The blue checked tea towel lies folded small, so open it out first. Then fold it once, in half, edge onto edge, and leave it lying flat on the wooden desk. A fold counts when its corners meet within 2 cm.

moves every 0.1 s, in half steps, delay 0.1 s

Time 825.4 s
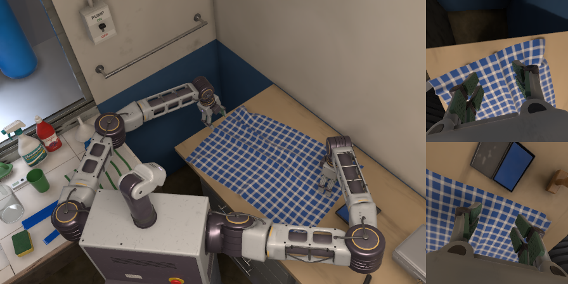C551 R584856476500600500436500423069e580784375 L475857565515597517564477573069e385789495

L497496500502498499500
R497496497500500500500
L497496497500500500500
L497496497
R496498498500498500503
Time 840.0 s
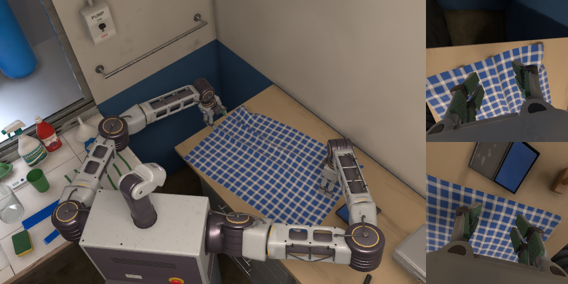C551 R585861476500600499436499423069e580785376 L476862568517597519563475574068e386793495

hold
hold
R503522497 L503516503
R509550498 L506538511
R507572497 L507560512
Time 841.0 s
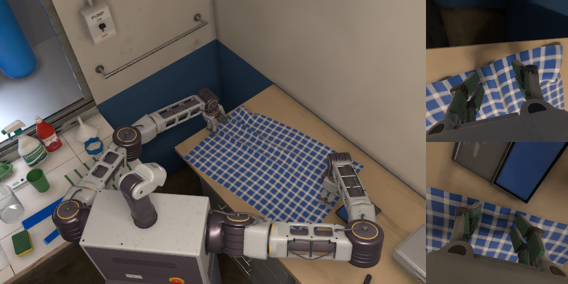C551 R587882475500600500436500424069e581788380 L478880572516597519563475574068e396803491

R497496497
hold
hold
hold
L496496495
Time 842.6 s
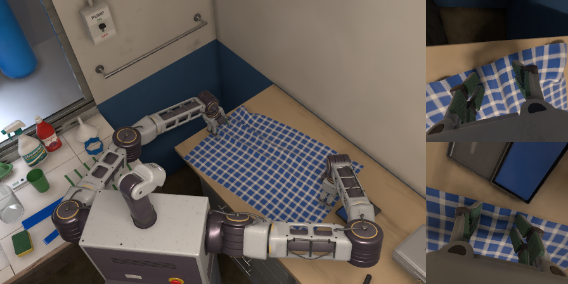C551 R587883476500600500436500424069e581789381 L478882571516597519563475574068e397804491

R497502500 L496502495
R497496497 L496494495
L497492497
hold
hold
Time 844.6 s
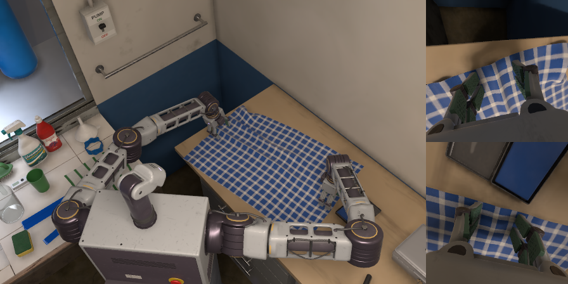C551 R587884475500600500436500424069e581789381 L478883571516597519563475574068e396805491

L492500491496498501500
L489502486494500505500
R499498498 L487504480491500508500
L481504477489500509500
L479506474489500509500
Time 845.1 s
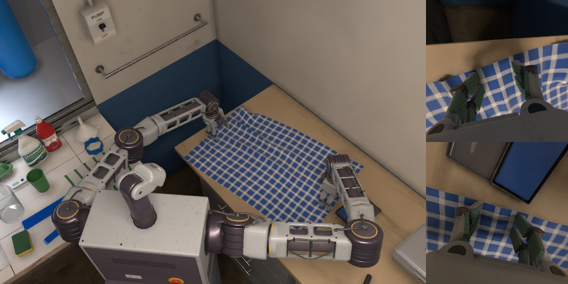C551 R587884476500600500436500424069e581789381 L476884568512598514563482575068e399805490

L479506474488500510500
L480506475488500510500
L481506474489500509500
L481506477491500508500
L483504483492500506500
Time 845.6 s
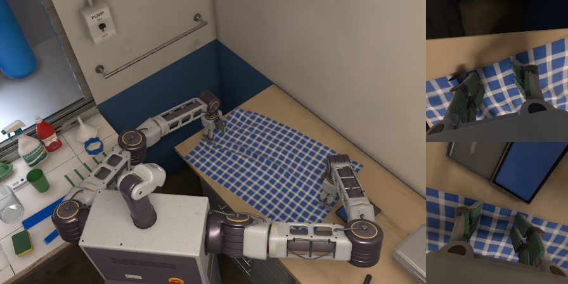C551 R587884475500600500436500424069e581789381 L471885563503600503564496576068e401806489

L489502486495500504500
L492502491
hold
hold
hold
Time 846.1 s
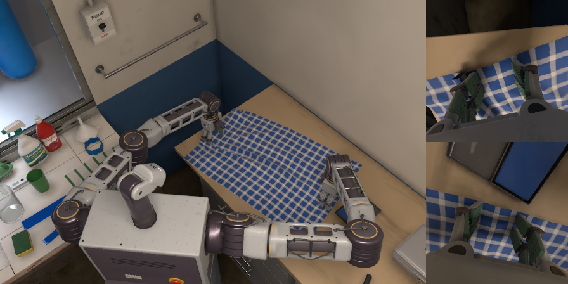C551 R587884475500600500436500424069e581789381 L470885561500600500564499576068e402806489

hold
R496500498
R496500498500500500490 L493504495500500500490
R497498497500500500490 L493502495500500500490
R499496498500500500490 L493500495500500500490
R499498498500500500490 L495500497500500500490
R499498498500500500490 L493500498500500500490
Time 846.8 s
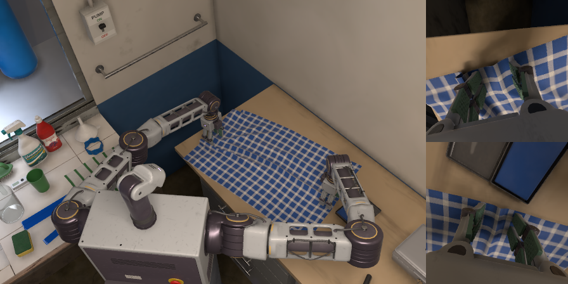C551 R587883475500600500436500424048e581789381 L470885561500600500565500576049e402806489

R499498498500500500490 L495502497500500500490
hold
R497500497500500500490 L493504495500500497490
R497500497500500500490 L493502495500500497490
R499500498500500500494 L495504497500500500492
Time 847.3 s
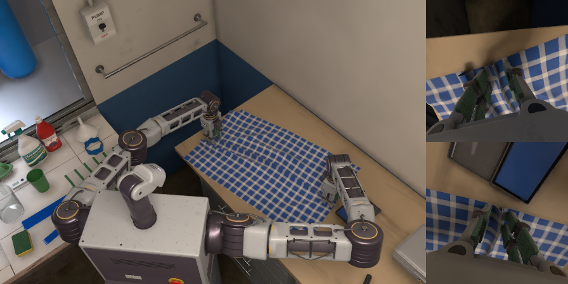C551 R587883475500600500436500424031e581789381 L470885561500600500565500576033e401805489

R499500498
hold
R499500498500500500490 L496504495499500498490
R499500498500500500490 L495504497499500498490
R497502497500500500494 L493504495502500499494
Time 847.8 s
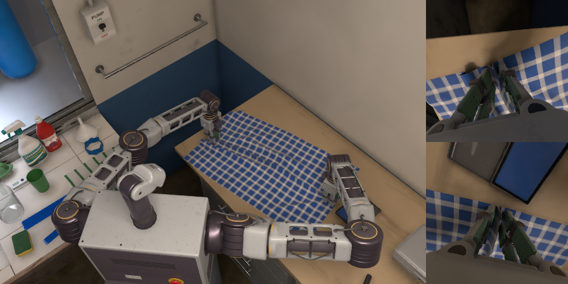C551 R587883475500600500436500424017e581789381 L470885561500600500565500576018e402806489

L493504495
hold
hold
hold
L495504497
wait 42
R499500498500500500493 L495504497500500500493
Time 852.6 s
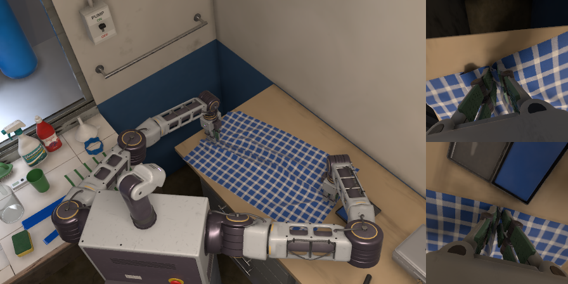C551 R587883475500600500436500424013e581789381 L470885561500600500565499576014e401805489

R499500498500500500493 L495504497500500500493
R499500498500500500494 L493504495500500500493
R496498498500500500495
L495502497500500500495
hold
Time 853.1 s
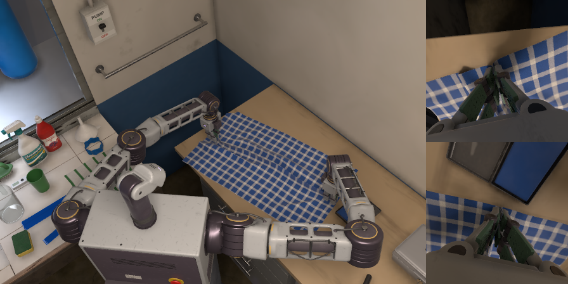C551 R587883475500600500436500424002e581789381 L470885561500600500565500576002e401806489

R499498498
hold
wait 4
R494470492 L492474493
R487440487 L488444489
R480416478 L482416484
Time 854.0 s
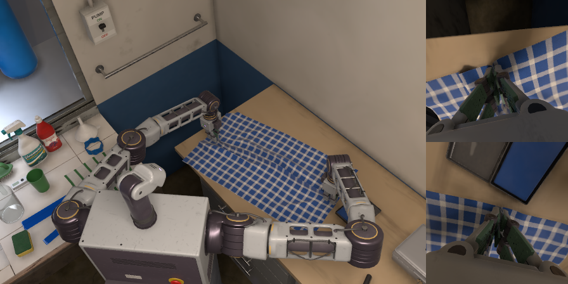C551 R587879474500600500436500424002e581786378 L469882561500600501565500576002e396802492

R471408467 L478406476
R461412457 L473410470
R453418451 L468418464
R447426447 L463426460
R445430444e476476448 L459428459
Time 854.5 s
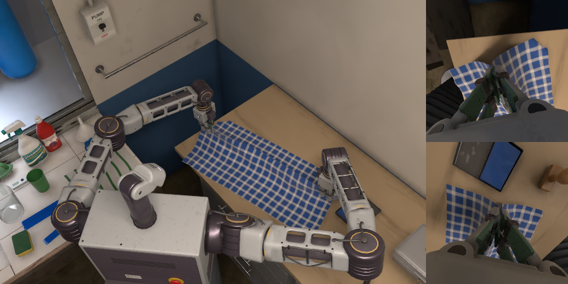C551 R577857464501600501436501424002e575775363 L463859553501600501565499576002e377789496

R444432443 L456430455
R446428443 L458426454
R452422446 L459422456
R457418450 L459418456
R462414453 L461412457
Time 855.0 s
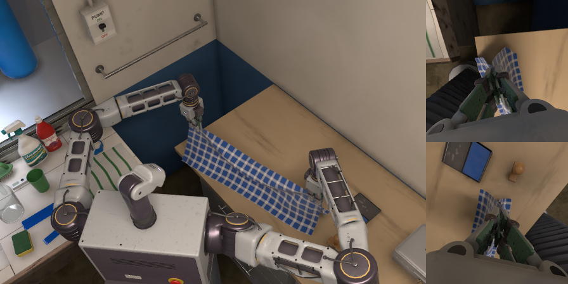C551 R563837449501600501436501423002e565768347 L452840542501600501565499576002e359778496

R466414458e478502466 L461414462e466458489
R475430466e487508477 L469430468
R484452477 L478452476
R491476489 L488476489
R497490497 L496490498
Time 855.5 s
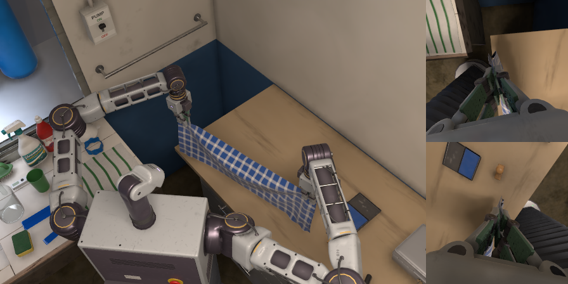C551 R556820440501600500436501423002e560769339 L444822533501600501564499576002e352771493

hold
hold
L496496495500500500500
hold
hold
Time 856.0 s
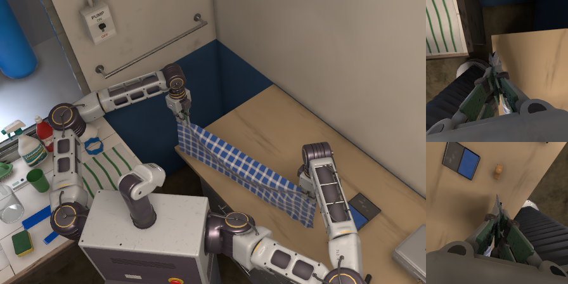C551 R556820440500600500436500423002e560769339 L444822534500600500564500576002e352771493

hold
hold
hold
hold
hold
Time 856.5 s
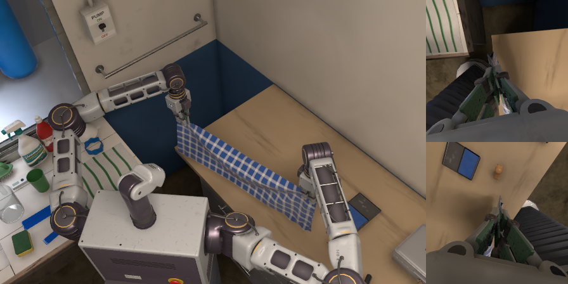C551 R556820440500600500436500423002e560769339 L444822534500600500564500576002e352771493

hold
hold
hold
hold
hold
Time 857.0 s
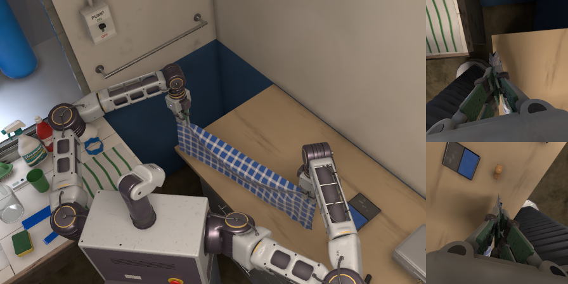C551 R556820440500600500436500423002e560769339 L444822534500600500564500576002e352771493

hold
hold
hold
hold
R502526499 L499526506
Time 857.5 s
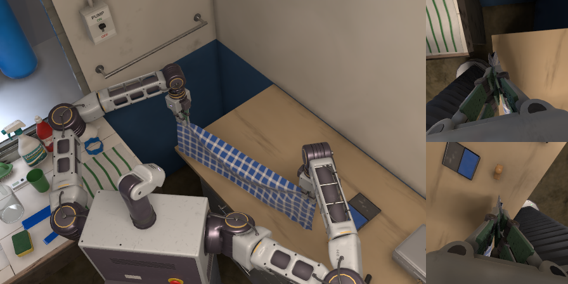C551 R556820440500600500436500423002e560769339 L444822534500600500564500576002e352771493

R507556502 L504556512
R517576515 L513576523
R526584526 L525584534
R536582538 L535582546503500497500
R543574550e546524560 L543574553506500498500
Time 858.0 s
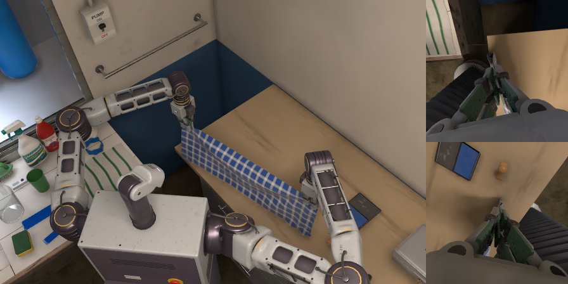C551 R561838445500600499436499423002e565768347 L449840540500600499564501576002e360781496

R548566556 L545564556506500495500
R550562559 L546562558508500494500
R552560561 L548562559509500492500
R550562562 L548562559509500492500
R548566559502500499500 L546566558511500491500
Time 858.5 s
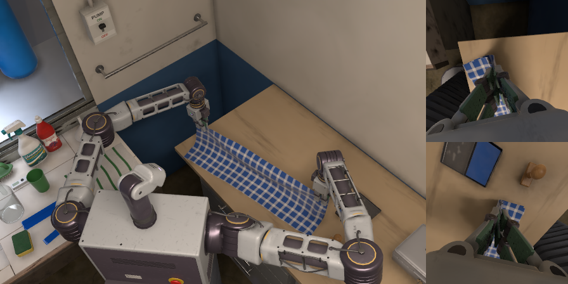C551 R576858461499600499436499424002e577777365 L463859557504600504564495576002e380792496

R546568558 L545568556515500490500
R547570555 L544570555518500488500
R543568550 L540568550520500484500
R531554539 L530556537519500485500
R520536528 L517536525515500490500
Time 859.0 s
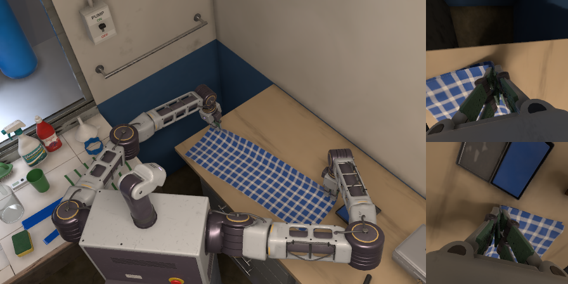C551 R589878477499600499436498424002e582789382 L475880572514598516563479575002e398805491

R508514514 L506514511
R501500502
hold
hold
L495498497
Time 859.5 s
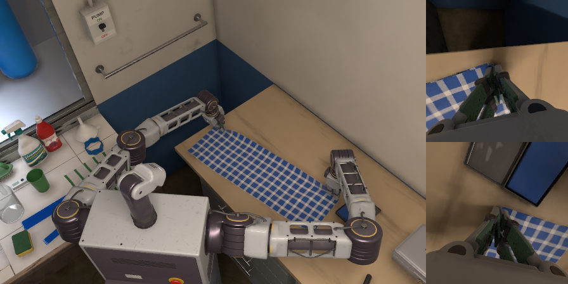C551 R591881479500600500436500424002e582791384 L477883574517596521562473573002e400806489

hold
L496496495
L496494495502500499500
hold
hold
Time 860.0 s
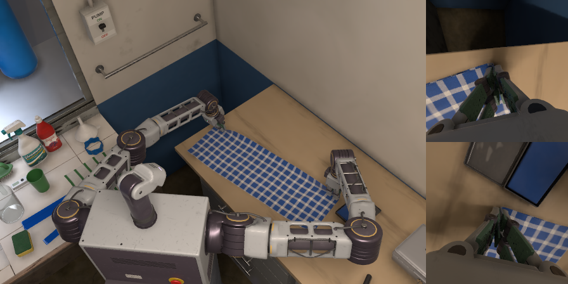C551 R591881479500600500436500424002e582791384 L477883575517596521562473573002e399806490

hold
hold
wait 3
R504494505503500497514 L498492501506498495514
R511490514505500496532 L505486506511498488532
R520488525508500494500 L515482519517500483500
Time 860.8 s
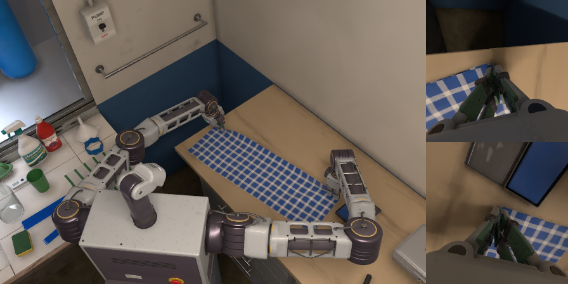C551 R592881480501600501435501424010e582791384 L478883575520595524561469573009e395806491

R526484533509500492532 L523476528523500481534
R525460531512500490500 L521452526519500485500
R518432522513500487515 L515426516508500491513
R497414497 L496410495498500501500
R475410472500500500508 L476410470488500510508
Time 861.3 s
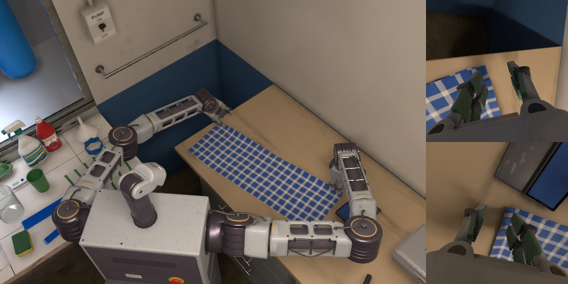C551 R598870488509599510436514424060e582789382 L483871582530588536556453568059e391800493

R460416453497500505500 L461418455480500516500
R449428443493500508505e491480461 L452432444474502521505
R445442434491500508500 L449446436472502523500
R441450430491500508500 L442456431474500521500
R439458424492500506500 L437462428475500520500
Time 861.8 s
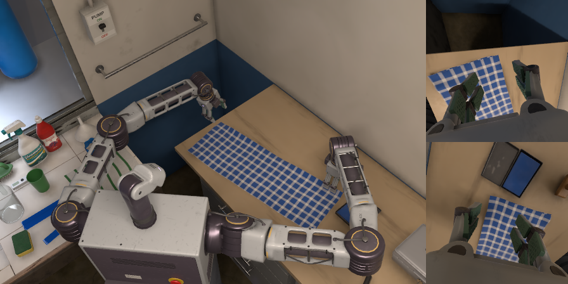C551 R586851473505600506436508424070e578780368 L472852568514597517563478575070e383788496

R439464424492500506503 L434468430477500519503
R451472436492500506500 L445478441480500513500
R466480458494500505500 L463484460485500510500e493490501
R482490478 L481492479491500508500e506490498
hold
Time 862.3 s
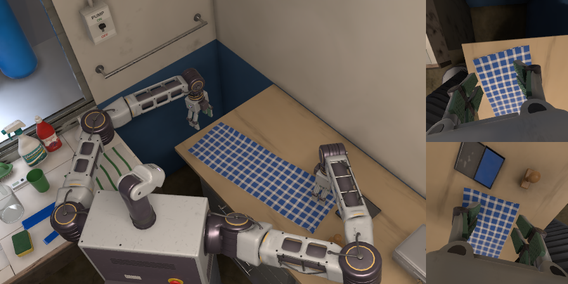C551 R574844457501600501436501423073e573774357 L459845554501600501564498577073e374783496

hold
L497498497
hold
hold
R495496497
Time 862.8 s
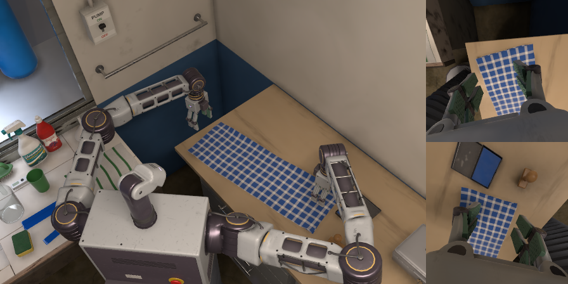C551 R574844458500600500436500423073e573774357 L459846554501600500564499577073e375783496

R495496497 L496498498
L496498498
hold
L497496497
hold
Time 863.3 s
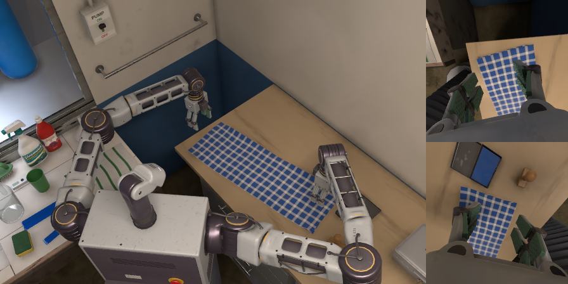C551 R573844457500600500436500423073e572774357 L458846554501600500564499577073e374783496

hold
hold
hold
hold
hold
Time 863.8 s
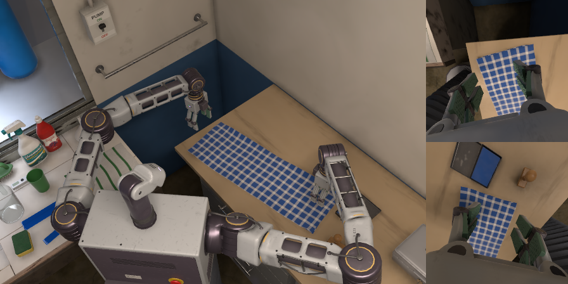C551 R573844457500600500436500423073e572774357 L458846554501600500564499577073e374783496

done
